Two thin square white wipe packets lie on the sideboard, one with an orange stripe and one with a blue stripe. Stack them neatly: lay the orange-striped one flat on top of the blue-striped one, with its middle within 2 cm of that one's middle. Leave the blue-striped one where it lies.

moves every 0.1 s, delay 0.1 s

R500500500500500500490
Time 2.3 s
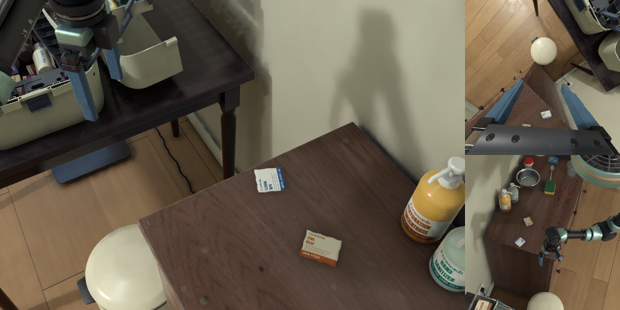C551 R448632382500600500526500596080e421592318

R502500499
R504500498
R509500496
R515500493
R520500490500501500500
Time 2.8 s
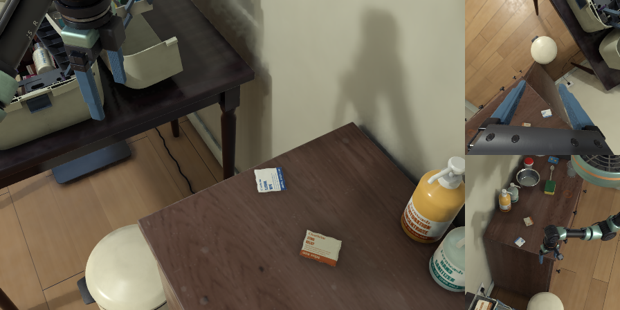C551 R450632381499600500526500596070e421592318

R524499487
R529499485500501500500
R533499485
R535499484500501500500
R538499483
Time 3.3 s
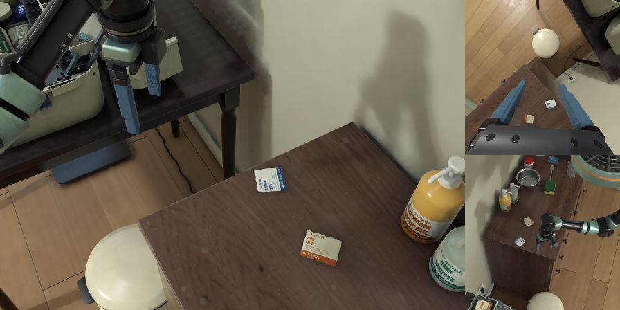C551 R467632374499600500528500596070e426591316

R540500482500501499500
R541500481500501499500
R542499480500501500500
R544499480500501500500
R545499480
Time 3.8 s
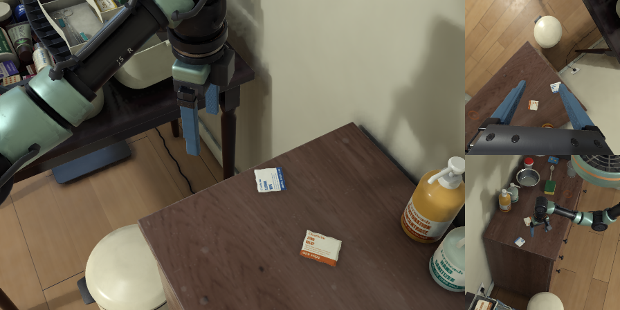C551 R489631363499600500530500595070e435588316

R544499480500501499500
R542498480500502499500
R540498481
R537498482500501500500
R535498482
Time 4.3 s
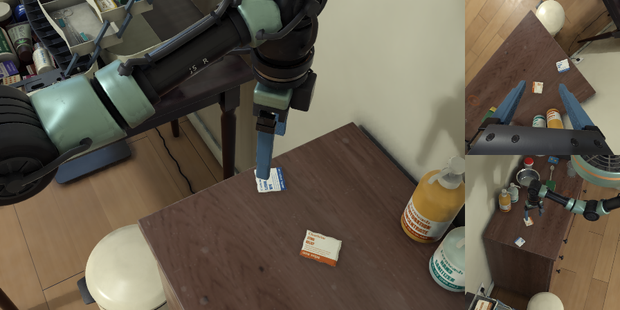C551 R510631354499600500532500595070e448580317

R532499484500501499500
R529500486
R525499488500501499500
R520499489
R515499492
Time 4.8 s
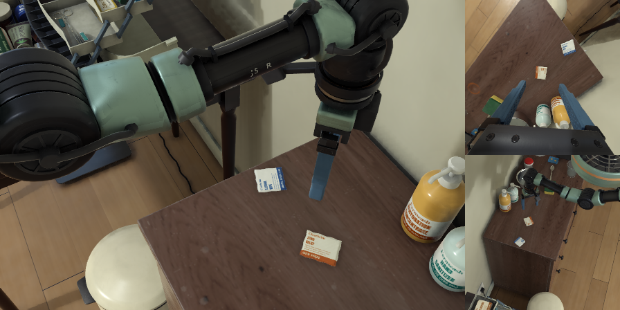C551 R527630346499600500533500594070e460570316

R511500495
R506500498
R502500499
hold
hold
R500500500
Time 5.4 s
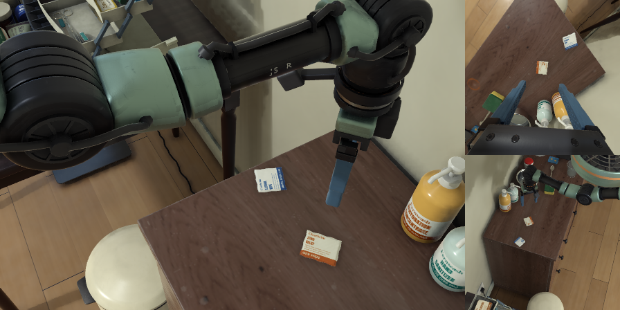C551 R532630343500600500533500594070e464565315

R500502500
R500506500e500505501
R500513500e500513501
R500519500e500518501
R500523500e501519500
R500523501e501518500
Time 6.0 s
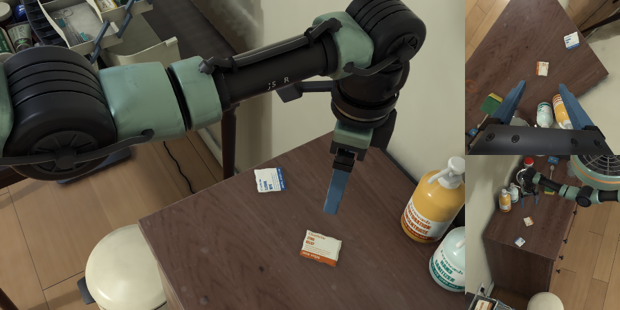C551 R532634343500600500533500594070e463570315

R500520500e501518500
R500517500e500518500
R500517500e500518500
R500517500e500518501
R500517500e500518501
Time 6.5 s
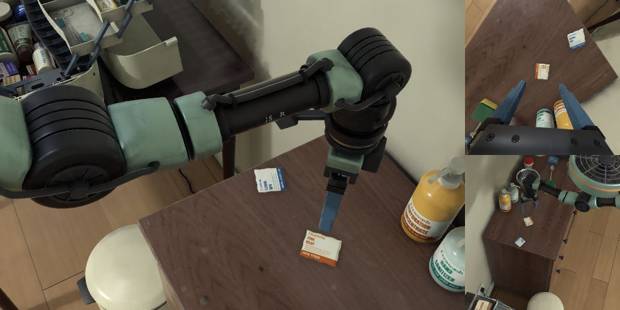C551 R532647343500600500533500594070e464580315

R500518500e501518500
R500519500e501518500
R500517500e501518500
R500517500e501518500
R500518500e501518500
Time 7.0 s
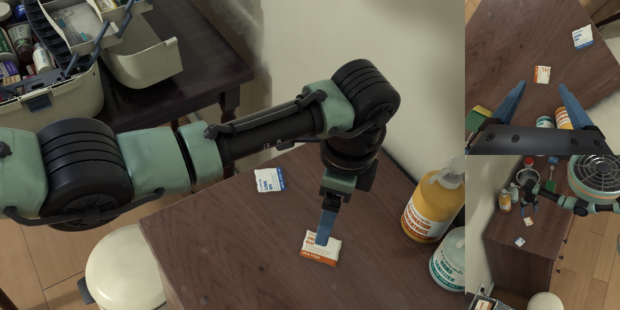C551 R532657343500600500533500594070e464590315

R500518500e500518500
R500517500e500518501
R500518500e500518501
R500517500e501518500
R500513500e501518500
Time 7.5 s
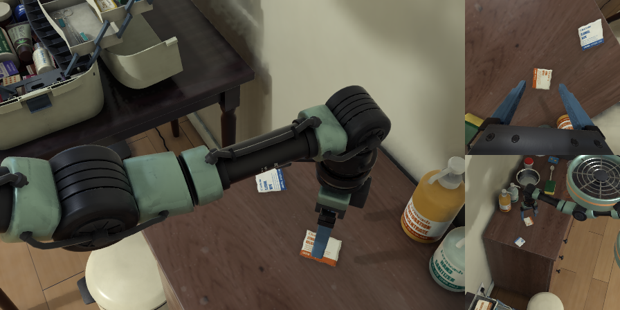C551 R532665343500600500533500594070e463600316

R500507500e500513500
R500502500e500506500
hold
hold
hold
hold
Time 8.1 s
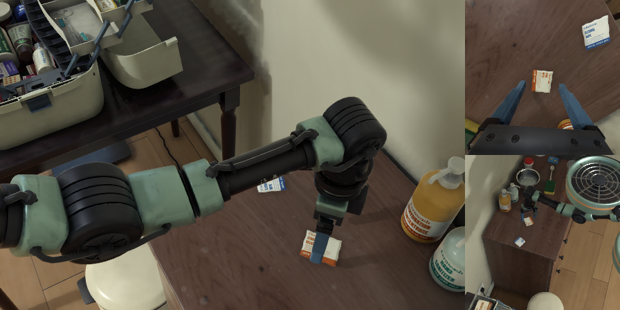C551 R532670343500600500533500594070e463605315

R500501500
R500503500500500500497
R501505500
R501506499
R501508499
R501510499500501500500
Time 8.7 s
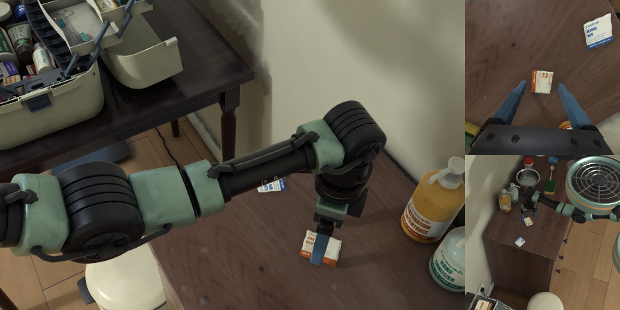C551 R533671343500600500533500594067e464605315

R501509499
R501509499500500500496
R501508499
R502507500
R501505500
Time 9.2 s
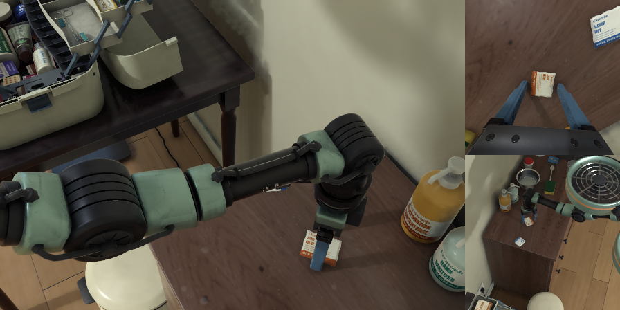C551 R533677343499600500534500594063e465603315

R501503500
R500503500
hold
hold
R500502500500500500497
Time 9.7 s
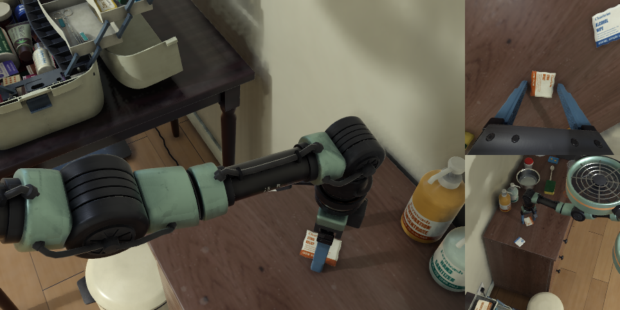C551 R533678343500600500534500594064e466602315

R500501500
R500501500500500500497
hold
R500501500500500500497
hold
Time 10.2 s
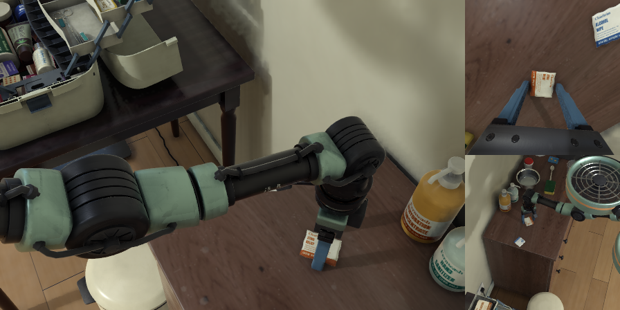C551 R534678343500600500534500594055e466602315

R500501499500500500497
hold
R500501500500500500497
hold
R500501500500500500497
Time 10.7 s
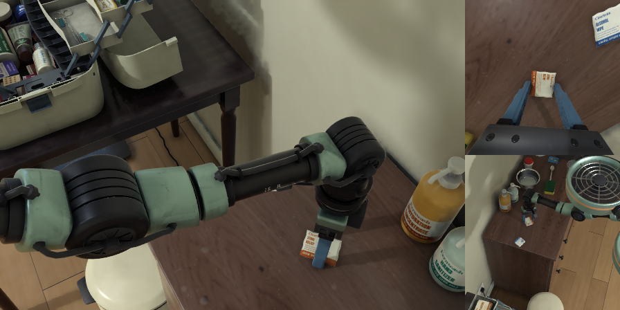C551 R534678343499600500534500594049e466602315

hold
R500501500500500500497
hold
R500501500500500500497
hold
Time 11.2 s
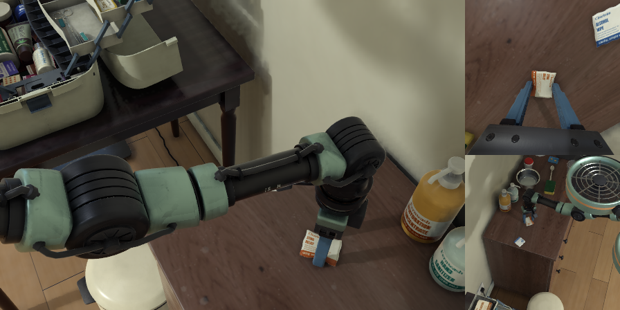C551 R534678343499600500534500594043e466602315

R500501500500500500497
hold
R500501500500500500497
hold
R500501500500500500497
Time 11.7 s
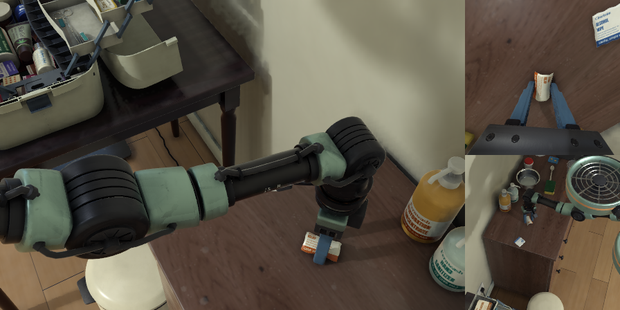C551 R534678343499600500534500594034e466602315

hold
R500501500500500500497
hold
R500501500500500500497
hold
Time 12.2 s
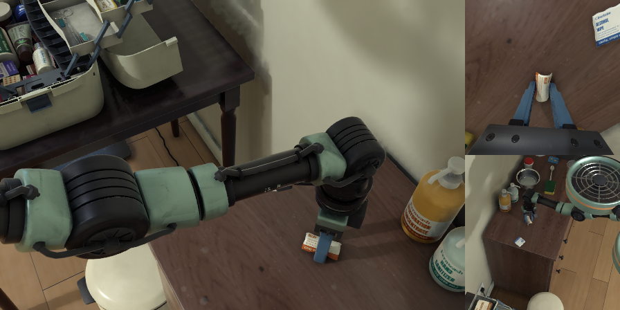C551 R534678343499600500534500594026e466602315

R500501500500500500497
hold
R500501500500500500497
hold
R500501500500500500497
